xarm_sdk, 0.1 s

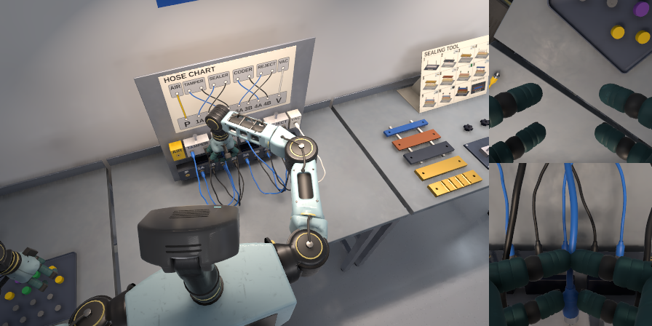R 578 -163 199, 1 0 -100, -2 100 0, 0, tips 19 -6 108, 19 7 108, -19 12 108, -19 -12 107. L 331 461 221, 9 -12 -99, 76 65 -1, 40, tips 19 28 113, 19 -28 113, -19 -28 112, -19 28 112. Base. Camera -133 -39 1115, 58 -17 -80, -32 -95 -4
right.set_servo_cartesian([577.6, -162.7, 198.9, 180.0, 0.7, -178.8])
right.set_gripper_position(0)
right.move_thumb(18.7, -6.2, 107.5)
right.move_index(18.6, 7.0, 107.6)
right.move_middle(-18.6, 11.8, 107.5)
right.move_ring(-18.6, -11.8, 107.3)
left.set_servo_cartesian([330.8, 461.3, 221.0, -179.6, 8.5, 130.3])
left.set_gripper_position(306)
left.move_thumb(18.6, 28.2, 112.8)
left.move_index(18.6, -28.1, 112.7)
left.move_middle(-18.6, -27.9, 112.2)
left.move_ring(-18.6, 28.1, 112.3)
base.move(0.0, 0.0, 0.0)

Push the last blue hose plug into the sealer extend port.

right.set_servo_cartesian([578.6, -164.0, 197.9, 180.1, 1.2, -179.0])
right.move_thumb(18.9, 0.8, 101.9)
right.move_index(18.6, -3.7, 98.1)
right.move_middle(-18.6, 0.8, 99.0)
right.move_ring(-18.6, -1.0, 100.0)
left.set_servo_cartesian([330.6, 461.4, 221.0, -179.7, 8.5, 130.3])
left.set_gripper_position(308)
left.move_thumb(18.6, 28.0, 112.0)
left.move_index(18.6, -28.1, 112.1)
left.move_middle(-18.6, -28.2, 112.3)
left.move_ring(-18.6, 28.4, 112.4)
base.move(-0.1, 0.0, 0.0)
